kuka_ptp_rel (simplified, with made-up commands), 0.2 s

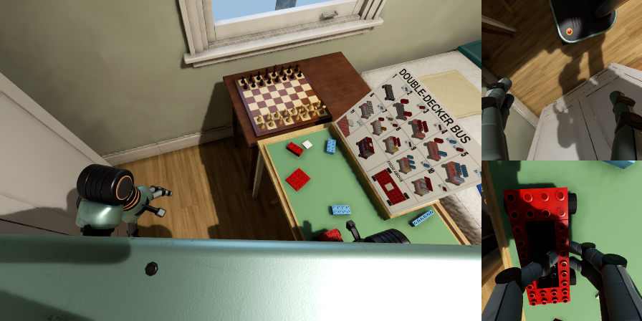R joints -47 30 124 17 -73 88, 178 -334 64, 3 -5 -100, 34 -94 6, 9, tips 0 -12 143, 12 14 146, -12 14 146. L joints -26 12 141 11 -114 -12, 257 258 196, 0 0 -100, -93 36 0, 126, tips 0 75 145, 12 -74 147, -12 -74 147. Torso joints 835. Base. Camera 113 3 817, 46 1 -89, 2 -100 0

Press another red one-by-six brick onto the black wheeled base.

R: PTP_REL {A1 -0.21, A2 0.49, A3 0.67, A4 0.16, A5 -0.35, A6 0.52}
R: GRIP(0.0)
L: PTP_REL {A1 -0.09, A2 0.38, A3 0.01, A4 0.38, A5 0.16, A6 0.32}
